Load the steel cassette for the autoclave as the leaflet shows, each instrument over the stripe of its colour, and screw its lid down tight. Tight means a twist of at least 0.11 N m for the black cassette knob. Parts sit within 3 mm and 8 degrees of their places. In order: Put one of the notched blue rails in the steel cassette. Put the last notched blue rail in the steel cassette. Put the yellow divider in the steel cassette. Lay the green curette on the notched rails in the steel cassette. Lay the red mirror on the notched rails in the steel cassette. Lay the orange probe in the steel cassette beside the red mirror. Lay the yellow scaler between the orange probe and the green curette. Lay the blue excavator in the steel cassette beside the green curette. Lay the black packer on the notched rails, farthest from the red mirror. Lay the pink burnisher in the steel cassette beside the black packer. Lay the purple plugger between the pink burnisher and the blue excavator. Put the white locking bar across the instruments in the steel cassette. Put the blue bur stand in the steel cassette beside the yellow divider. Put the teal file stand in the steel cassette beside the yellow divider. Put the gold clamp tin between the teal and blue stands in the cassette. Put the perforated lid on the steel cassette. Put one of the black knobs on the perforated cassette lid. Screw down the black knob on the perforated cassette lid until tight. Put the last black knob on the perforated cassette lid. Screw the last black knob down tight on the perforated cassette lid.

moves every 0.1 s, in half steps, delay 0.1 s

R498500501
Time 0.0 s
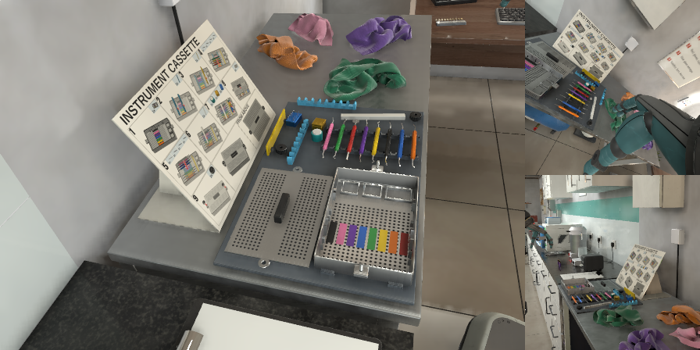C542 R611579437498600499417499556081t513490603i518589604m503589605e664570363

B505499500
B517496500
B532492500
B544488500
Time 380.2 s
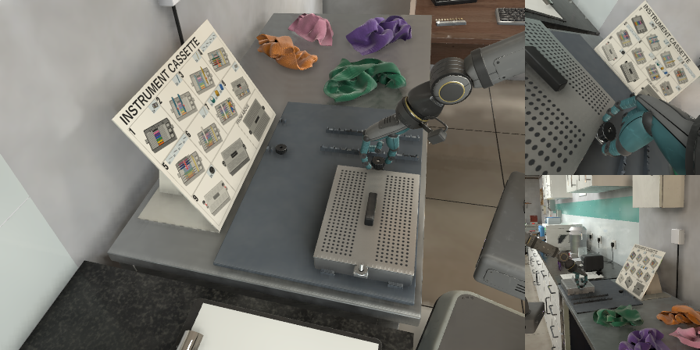C542 R545646418499600498404499529014t500520605i526555605m505538558e641568396

Rt509512499i494488497
Rt510507500i494491498
hold
Rt510506499i494493497
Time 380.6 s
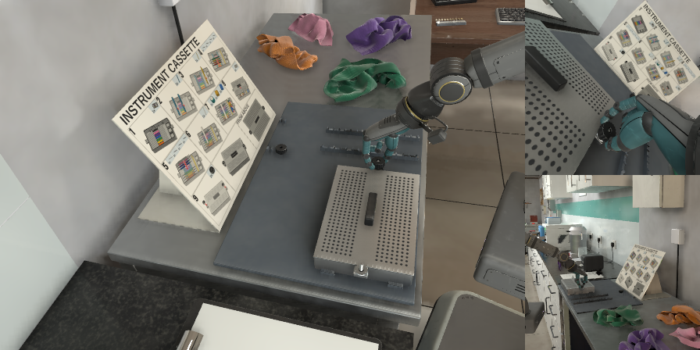C542 R545646419499600498404499529005t500526605i526549605m505538558e641568396

Rt510507498i494493496
Rt511507498i494493496
Rt511508498i494492496
Rt511509498i494492497
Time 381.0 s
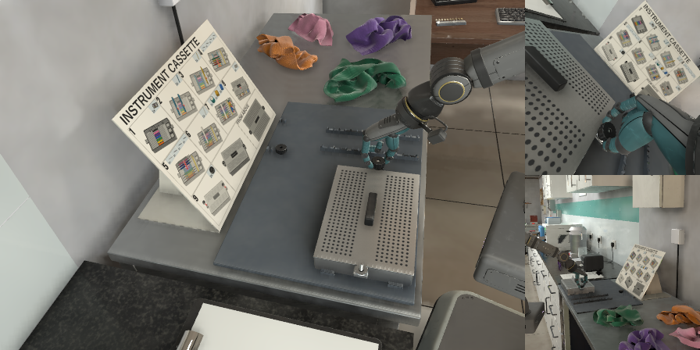C542 R545646418498600498404499529010t503523604i522552605m505538558e641568396

Rt511510498i495491497
Ri496490497
Rt505500500i497500500
Rt503498499i499503499
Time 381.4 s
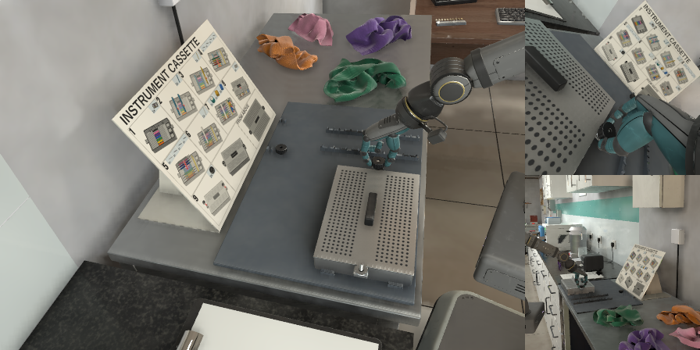C542 R545646419499600498404499529014t511520605i514555605m505538558e641568396

Rt502496499i500504499
Rt498497499i503503499
Rt492500500i508500500
Rt486504500i512496500
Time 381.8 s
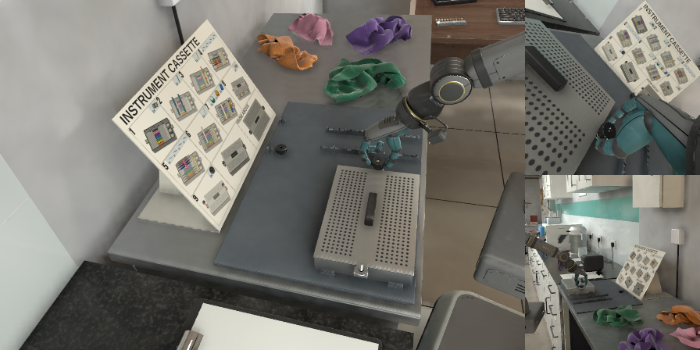C542 R545646418499600498404499529019t513517604i514558604m505538558e641568396

Rt486507500i512494500
Rt492508500i507493500
Rt500509500i500491499
Rt507511499i495489498
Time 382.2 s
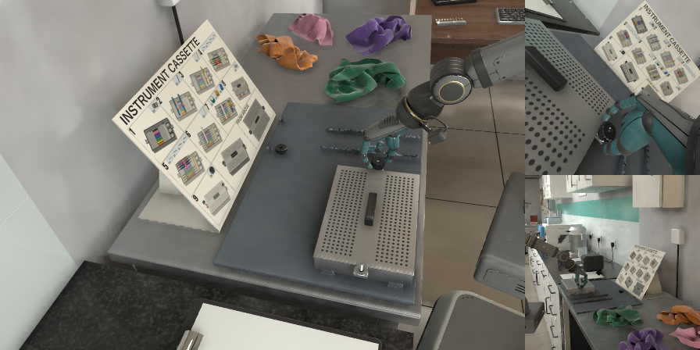C542 R545646418499600498404499529011t498522604i527553605m505538558e641568396

Rt509511499i494489497
Rt509507500i494492498
Rt509507499
Rt510507499i494493497
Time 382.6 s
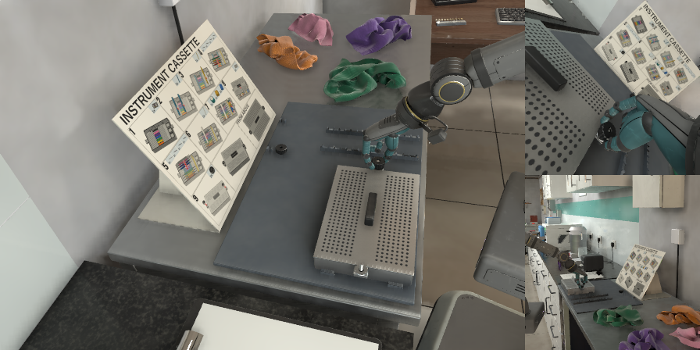C542 R545646419499600498404499529006t500525604i526549605m505538558e641568396

Rt511507498i494493496
Rt511508498i493493496
Rt512509497i494492496
Ri494491497
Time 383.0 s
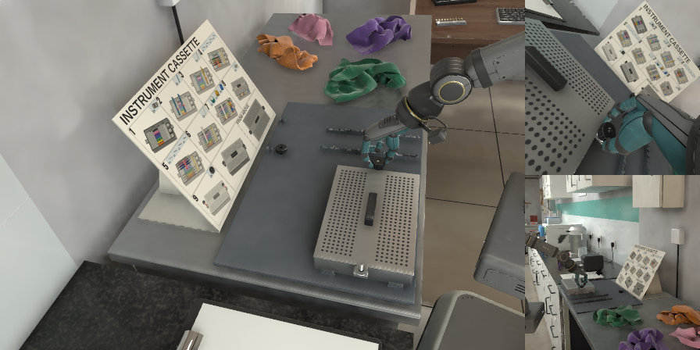C542 R545646418498600498404499529011t504522604i521552605m505538558e641568396

Rt510511497
hold
Rt503499500i498501500
Rt502496500i499504500
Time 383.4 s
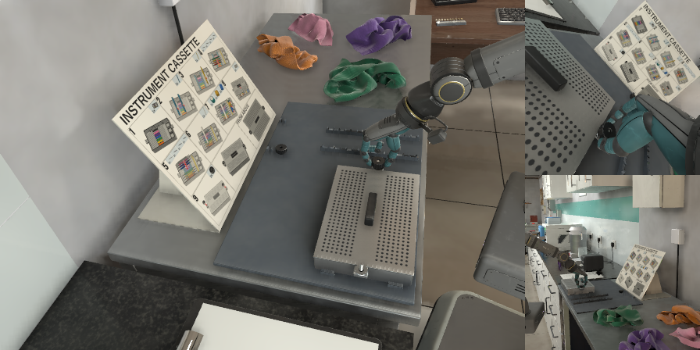C542 R545646418498600498404499529014t512520605i514555605m505538558e641568396

Rt500496500i501504500
Rt494498500i505502500
Rt488502500i511498500
Rt485506500i513494500
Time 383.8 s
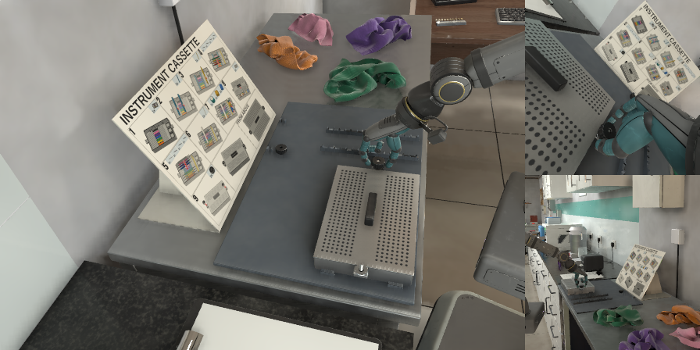C542 R545646418499600498404499529019t512516605i515559605m505538558e641568396

Rt490508500i510493500
Rt497509500i503492499
Rt505511499i497490498
Rt508512499i493489497
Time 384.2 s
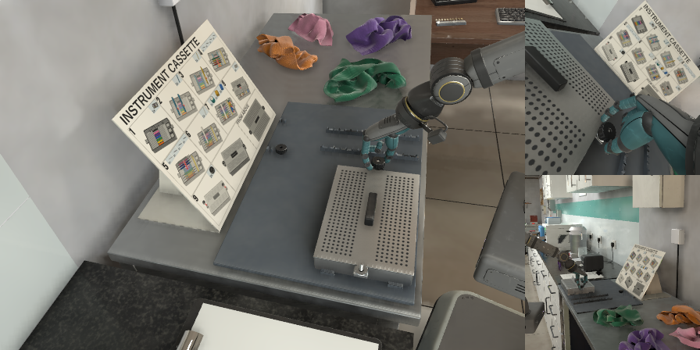C542 R545646418499600498404499529009t498523605i527552605m505538558e641568396

Rt510508499
hold
Rt509507499i495492497
Rt509507499
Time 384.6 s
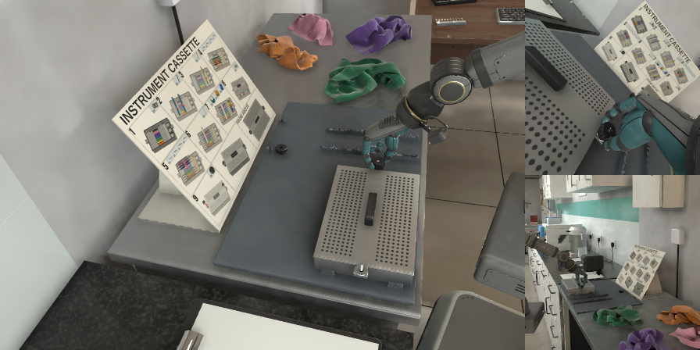C542 R545646418499600498404499529006t501525605i525550605m505538558e641568396

Rt509508499
Rt510508498i495492496
Ri495492496
Rt510509498i495492496
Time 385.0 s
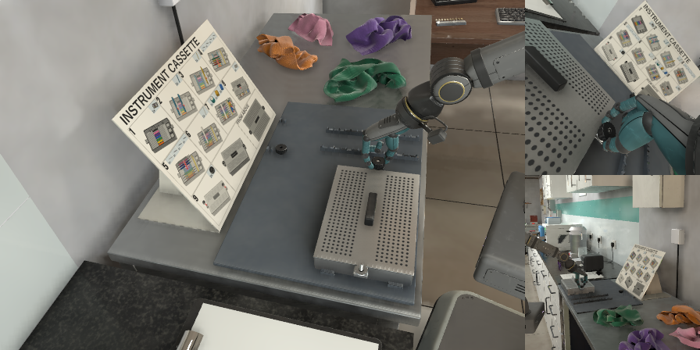C542 R545646419498600498404499529009t502523605i523551605m505538558e641568396

hold
Rt501500500i499501500
Rt499497500i501503500
Ri502504500
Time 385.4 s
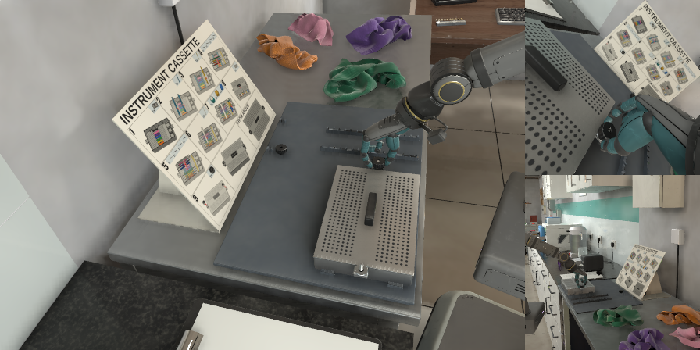C542 R545646419499600498404499529012t506521605i520554605m505538558e641568396

R500500503t497499500i503502500
Rt495501500i505499500
Rt493503500i506496500
Rt494505500i505496500
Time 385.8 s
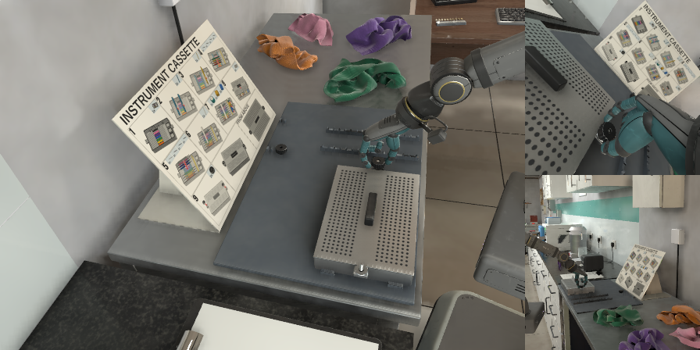C542 R545646419499600498404499529016t502519605i523557605m505538558e640568396

Rt498506499i502495499
Rt504509499i497492498
Rt509511499i494489497
Rt510507500i494491498
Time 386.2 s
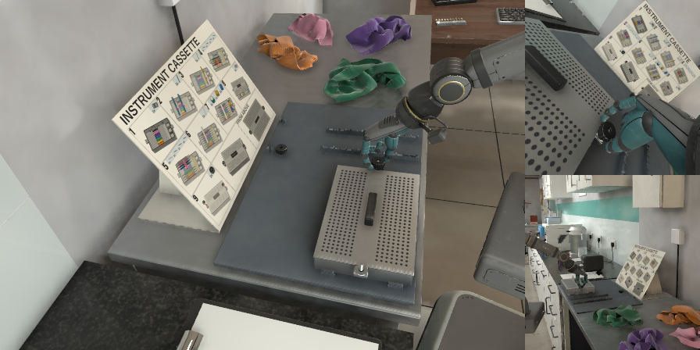C542 R545646419499600498404499529006t498525604i527550604m505538558e640568396

hold
hold
hold
Rt508507499
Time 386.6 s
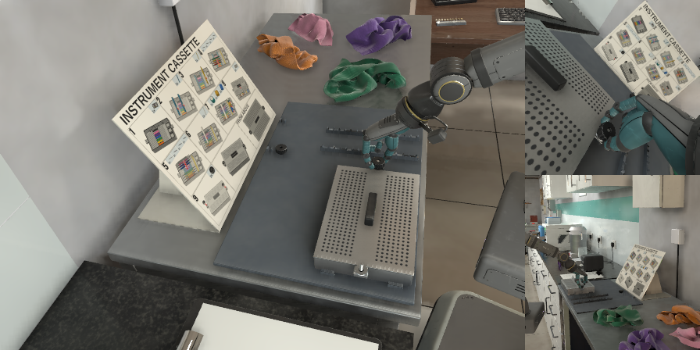C542 R545646419498600498404499529006t501525605i525549605m505538558e641568396

hold
hold
Ri496493497
hold
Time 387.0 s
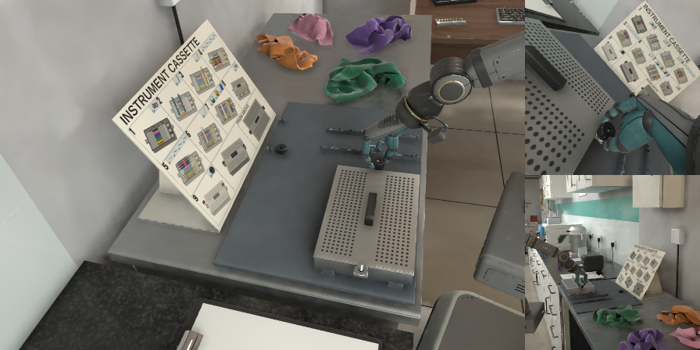C542 R545646419498600498404499529006t502525604i525549605m505538558e641568396

Rt506510499i496491497
R500500500t503506499i498495498
Rt498500500i501501500
Rt497497500i503504500
Rt499495500i501505500
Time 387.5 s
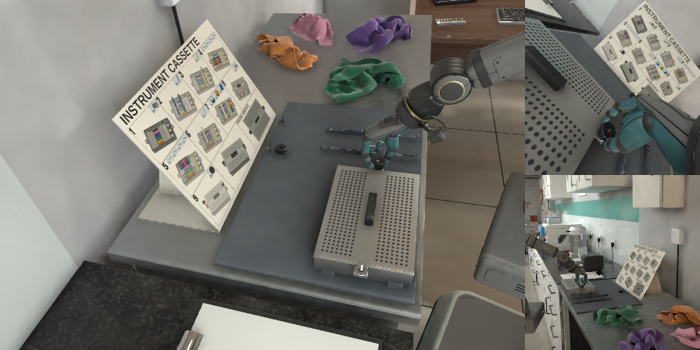C542 R545646419499600498404499529007t501525604i524550605m505538558e640568396

Rt505494500i496506500
Rt510494500i490506500
Rt513495500i488504500
Rt499501500i501500500
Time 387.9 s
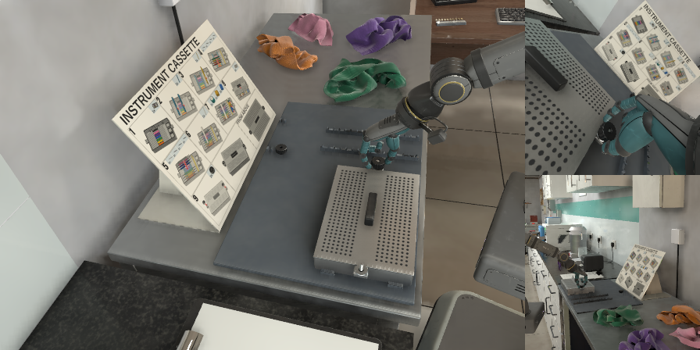C542 R545646418499600498404499529016t504519604i522557605m505538558e641568396

Rt502501500i498502500m500499503
Rt503501500i497502500
Rt506502500i494504500m500499503
Rt503507500i496498500
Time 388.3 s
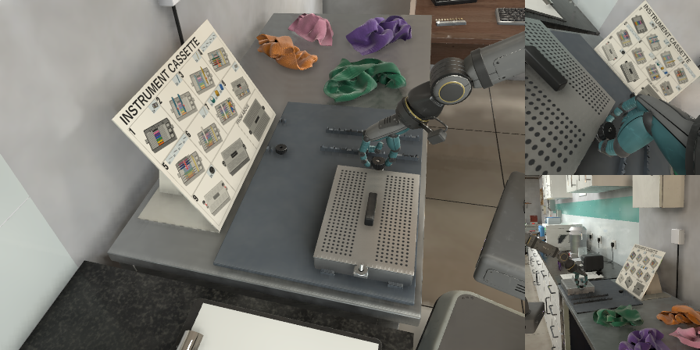C542 R545646418499600498404499529017t509518605i516560605m505537561e641568396

Rt501506500
Rt501501500i500496500
Ri500496500
Ri500496500
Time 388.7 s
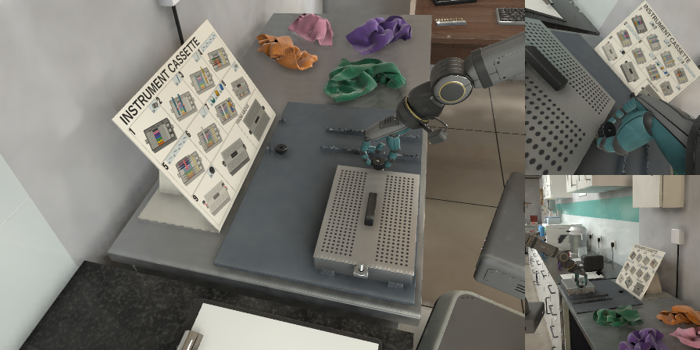C542 R545646418499600498404499529014t512520605i513558605m505537562e641568396

Ri500496500
Rt500502499i500499500
Rt500507499i500497499
Rt501511498i501493498m500500497
Rt501512498i501491498
hold
Ri501491498m500500497
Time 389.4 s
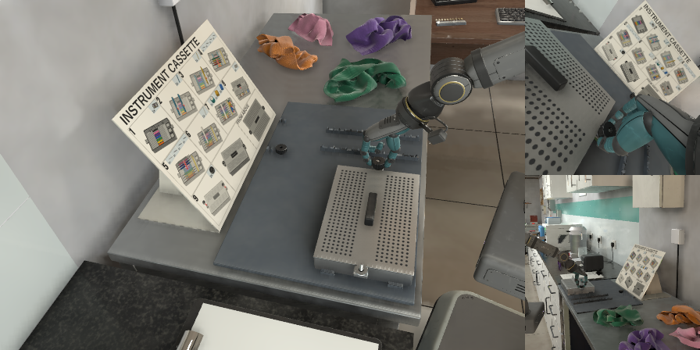C542 R545646418499600498404499529012t512521605i513555605m505537560e641568396

hold
Rm500500497
hold
Rt501511497m500500498
hold
Rm500500498
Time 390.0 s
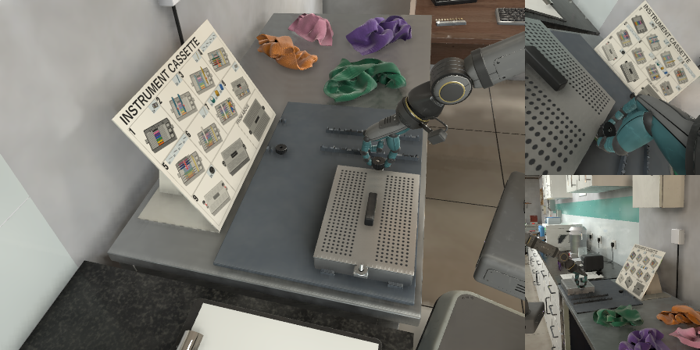C542 R545646418499600498404499529012t512521605i513555605m506537555e641568396

hold
hold
Rm500501499
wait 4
Rt500509498i501492498m500500501
Rt500499500i500502500
Rt500495500i501505500m500500502
Rt496496500i505504500m500500502
Rt490500500i510500500m500500502
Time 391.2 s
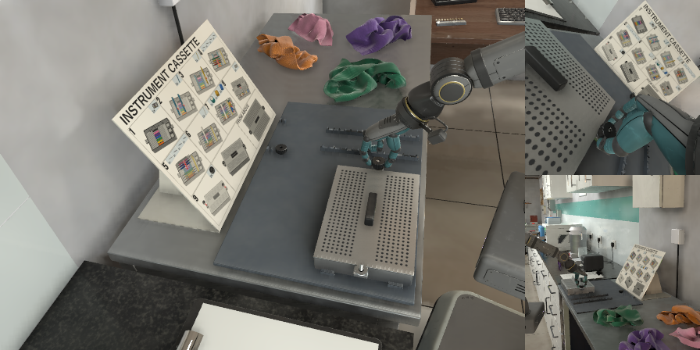C542 R545646418498600498404499529017t512518605i513558605m506538555e641568396

Rt486505500i513495500m500500502
Rt487507500i511493500m500500502
Rt494508500i505493500
Rt503510500i498491499
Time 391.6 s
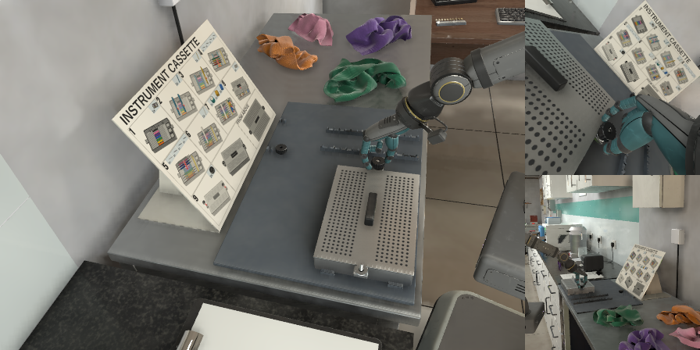C542 R545646418499600498404499529012t497522605i527554606m506538557e640568396

Rt509512499i494489497m500500501
Rt511508500i494491498
Ri495493497
Rt510506499i495493497
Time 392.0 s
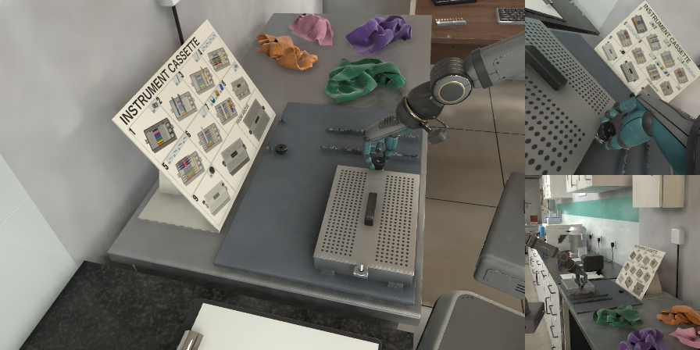C542 R545646419498600498404499529005t500526605i525549606m506538558e641568396

Rt510507499i494493497
Rt511507498i494493497m500500501
Rt511508498i494493497
Rt511509497i494492496
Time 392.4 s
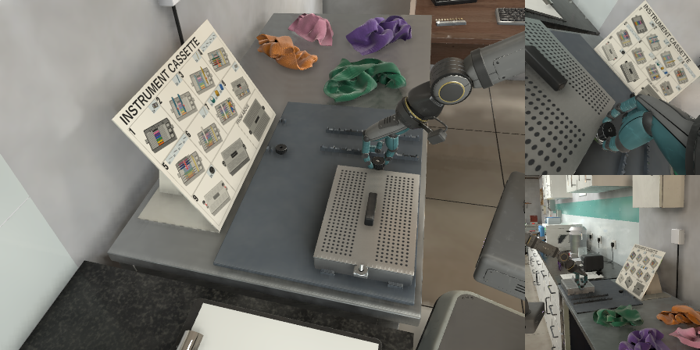C542 R545646419498600498404499529009t504523605i521552606m506538559e640568396

Rt510510497i494491497
Rt509511497
Rt504500500i497501500
Rt502498500i499503500
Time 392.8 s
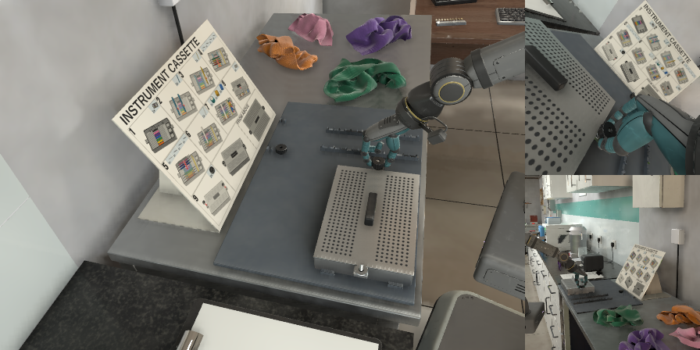C542 R545646419498600498404499529013t511520605i513554606m506538559e640568396

Rt501496500i499505500
Rt499497500i502503500
Rt493499500i508501500
Rt487504500i512497500
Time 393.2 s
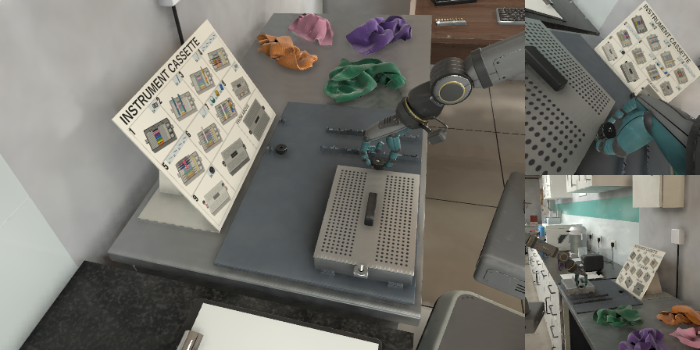C542 R545646418498600498404499529019t511517605i514559606m506538559e641568396

Rt486507500i513494500
Rt491508499i508493499
Rt500510499i501491498
Rt507512499i495489497
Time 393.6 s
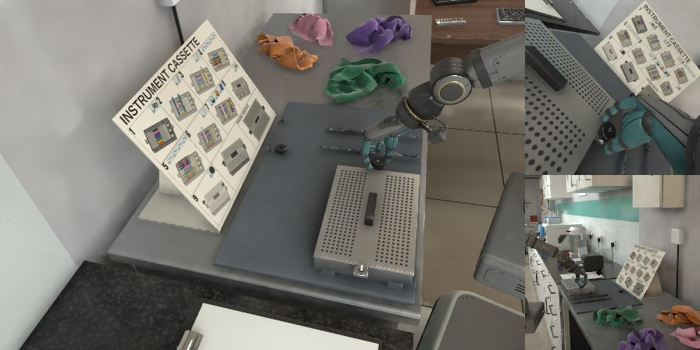C542 R545646418499600498404499529009t497523605i527553605m506538559e641568396

Rt509511499i493489497
Rt510507500i495492498
Rt510506500i495493498
Rt510506499i494493497
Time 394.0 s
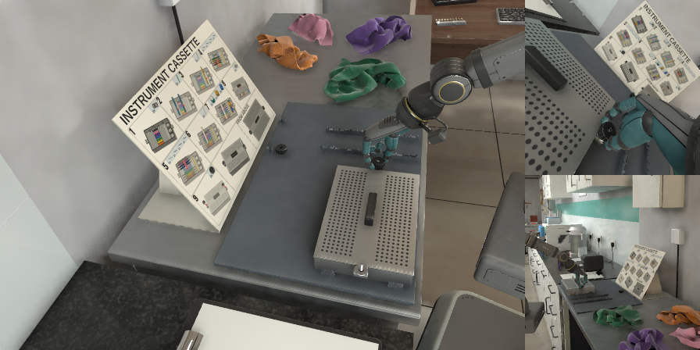C542 R545646419498600498404499529005t500526605i525549605m506538559e641568396

Rt511507499
Rt511508498i494493497
Rt511509498i494492497
Rt511510497i494492497
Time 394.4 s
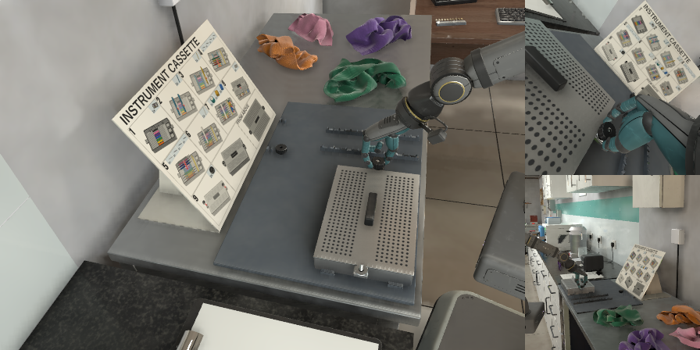C542 R545646419498600498404499529010t504523605i520553606m506538559e641568396

Rt510511497
Rt509512497i498490497
Rt504499500i498502500
Rt502497500i498505500
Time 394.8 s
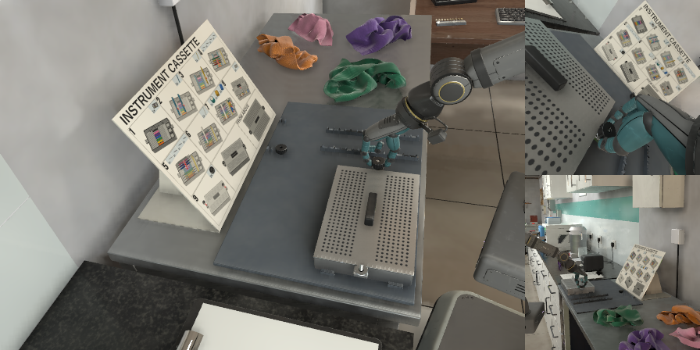C542 R545646419498600498404499529014t511520605i514555605m506538559e641568396

Rt500497500i500505500
Rt495498500i505502500
Rt489502500i511498500
Rt486506500i513494500
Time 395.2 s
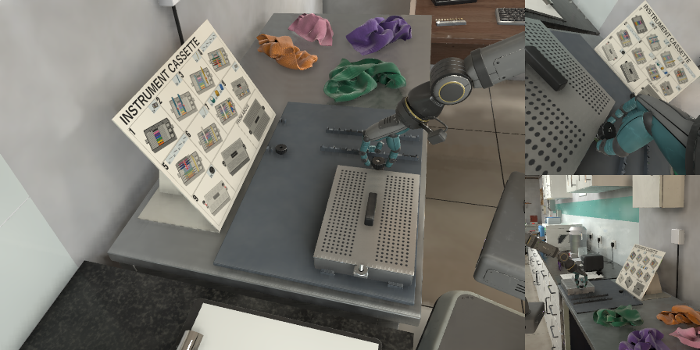C542 R545646418499600498404499529019t509517605i516559606m506538559e641568396

Rt489508499i510493499
Rt497509499i504492499
Rt504510499i497490498
Rt509511499i494489497
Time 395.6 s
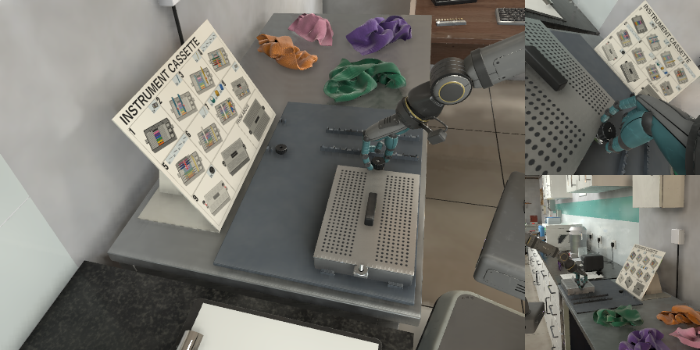C542 R545646418499600498404499529006t498525605i527551605m506538559e640568396

Rt510507500i494492498
hold
Rt510506500i495493498
Rt510507499i494493497
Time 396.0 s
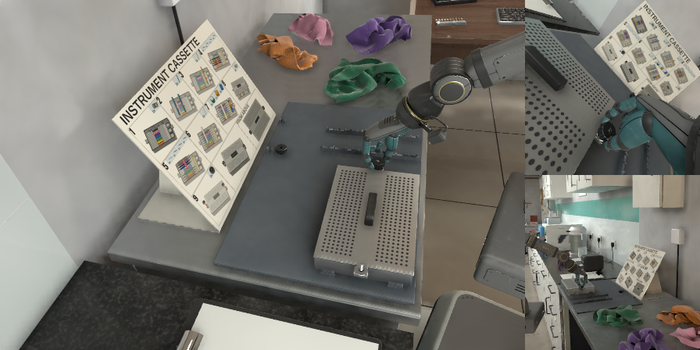C542 R545646419498600498404499529006t500525605i524550605m506538559e641568396

Rt511507498i494493496
Rt512508498i494492497
Ri494492497
Rt511511497i495491497
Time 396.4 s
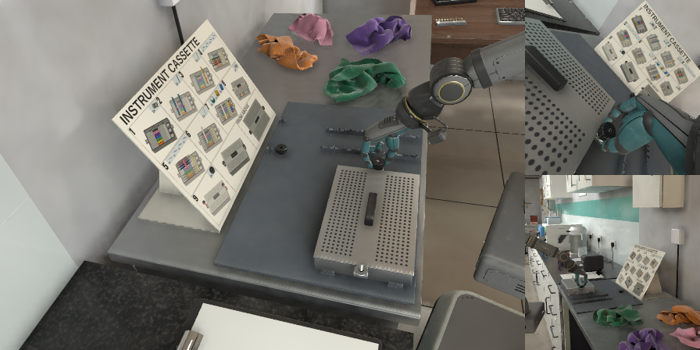C542 R545646419498600498404499529011t505522605i519553606m506538559e640568396

Ri496490497
Rt505500500i497501500
Rt502498500i498504500
Rt502497500i500504500
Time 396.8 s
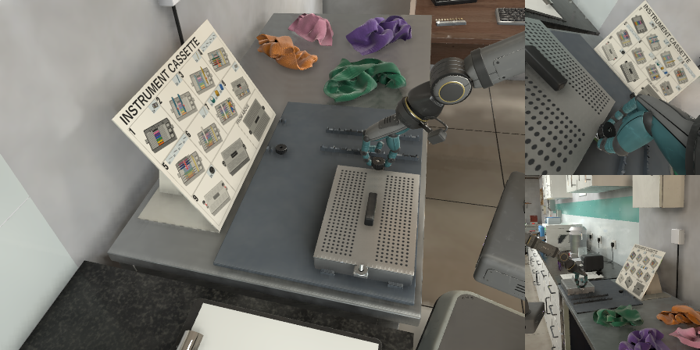C542 R545646419498600498404499529015t511519605i513556606m506538559e641568396

Rt498498499i503503499
Rt492500500i509500500
Rt487504500i513496500
Rt486507500i512493500
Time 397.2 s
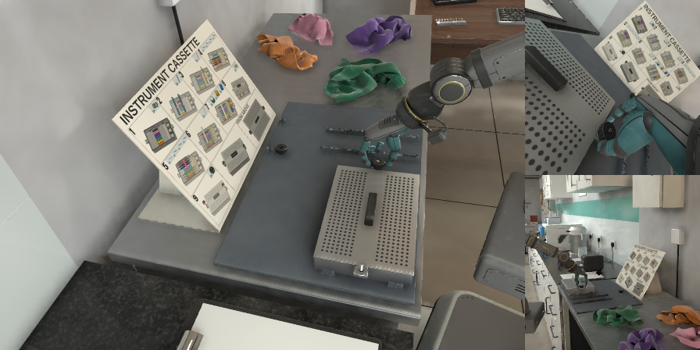C542 R545646418499600498404499529018t507517605i518559605m506538559e641568396

Rt493508499i507492499
Rt501510500i499491499
Rt508512499i494489497
Rt509511499i493489497
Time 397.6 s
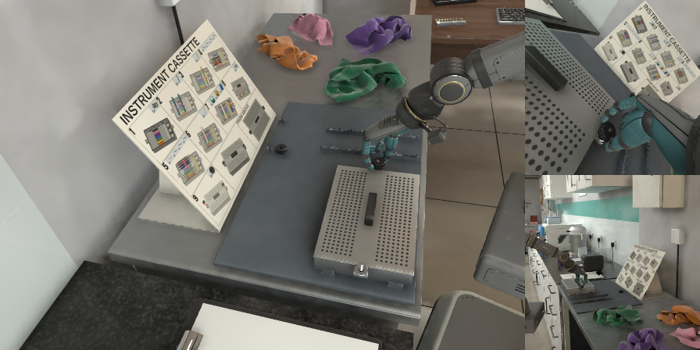C542 R545646418499600498404499529006t498525605i527550605m506538559e640568396

Rt510507500i495492498
Rt510507499i495493497
Rt511507499i494493497
Rt511507498i493493496
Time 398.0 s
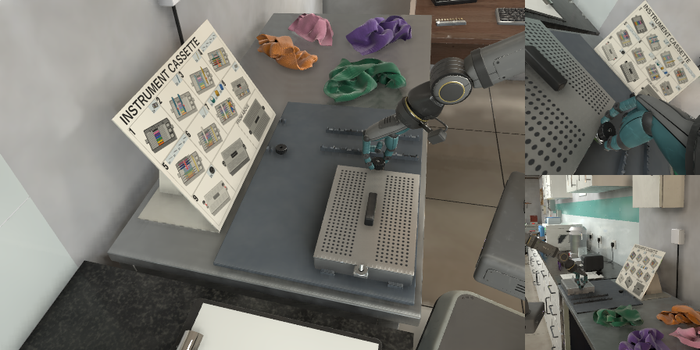C542 R545646419498600498404499529006t501525605i524550605m506538559e641568396

Rt511508498i493492497
Rt512509498i494492497
Rt511511497i495491497
Rt510512497i496490497
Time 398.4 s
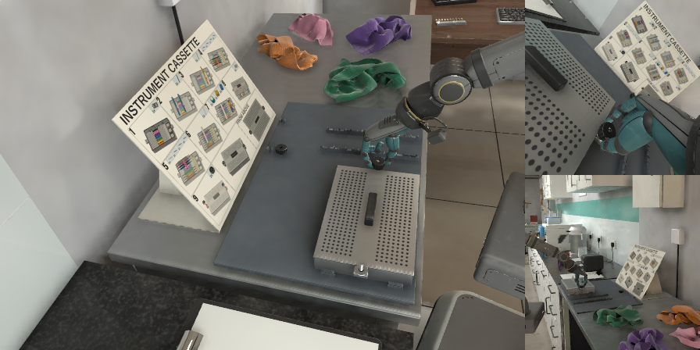C542 R545646419498600498404499529013t507521605i517554606m506538559e640568396

hold
R500500500t503499500i498502500
Rt501496500i500504500
Rt499497500i502504500
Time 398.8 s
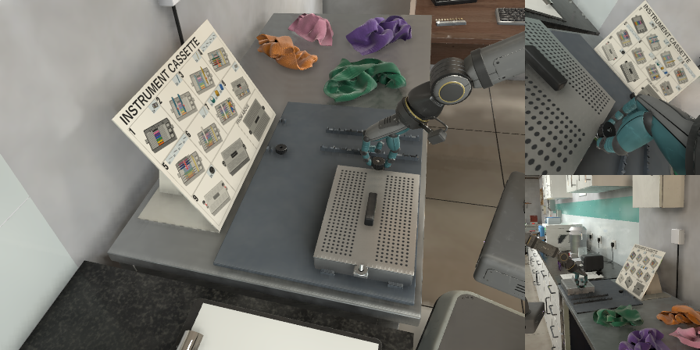C542 R545646419498600498404499529015t512519605i512556606m506538559e641568396

Rt494499499i507502499
Rt488503500i511498500
Rt486506500i513494500
Rt490508500i509493500
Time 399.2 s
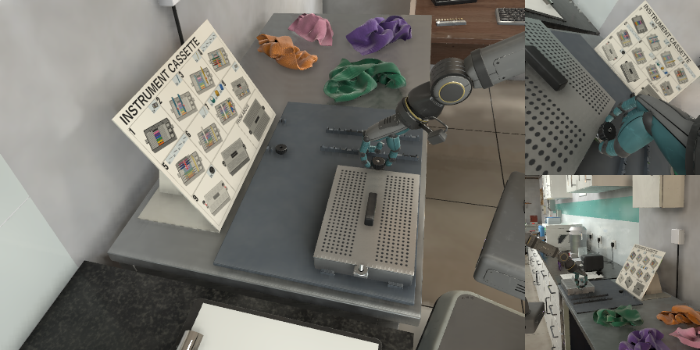C542 R545646418499600498404499529017t504518605i521558606m506538559e641568396

Rt498509499i502491499
Rt506511499i496489498
Rt509512499i493488497
Rt510507500i495492498
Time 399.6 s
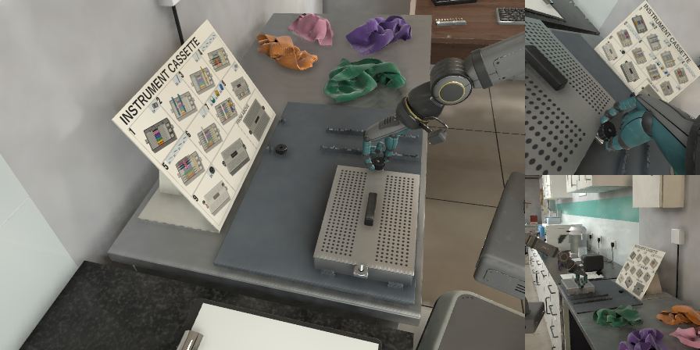C542 R545646418499600498404499529004t499527605i526549605m506538559e640568396

Ri495493497
Rt510506499i494493497
Rt510507498i493493496
Rt510508498i493493497
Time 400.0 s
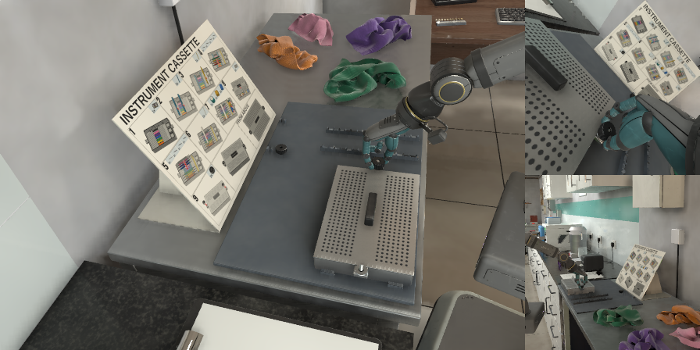C542 R545646419498600498404499529007t502525605i523551606m506538559e641568396

Rt510508498i494492497
Rt510509498i495492497
Rt509510497i496491497
Rt508511497
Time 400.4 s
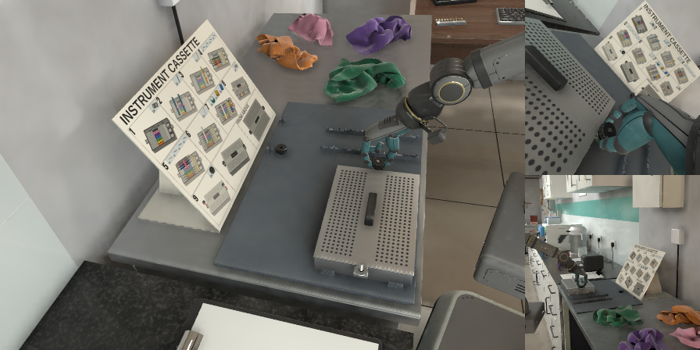C542 R545646419498600498404499529011t509522605i516554606m506538559e640568396

Rt503499500i498502500
Rt501496500i499505500
Rt500495500
Rt496497500i504503500
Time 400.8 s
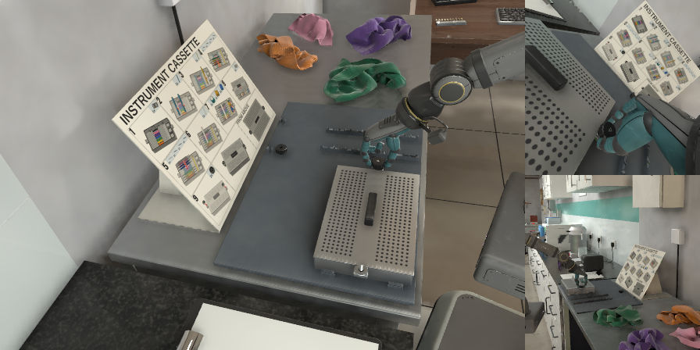C542 R545646418498600498404499529016t512519605i513557606m506538559e640568396

Rt490501500i509499500
Rt486505500i513495500
Rt487507500i511493500
Rt495508499i506492499
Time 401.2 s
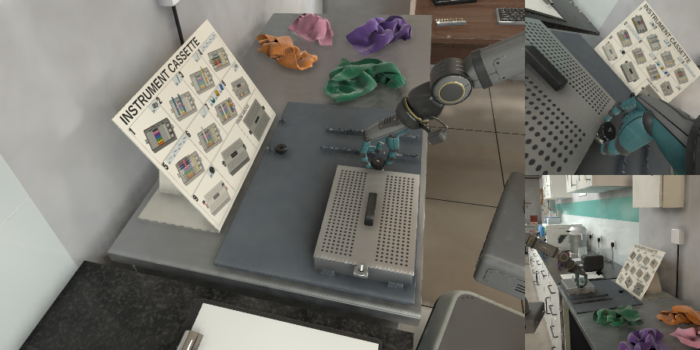C542 R545646418499600498404499529015t501519605i524556606m506538559e640568396

Rt503510499i498491498
Rt509512499i494489497
Rt510507500
Ri495493498
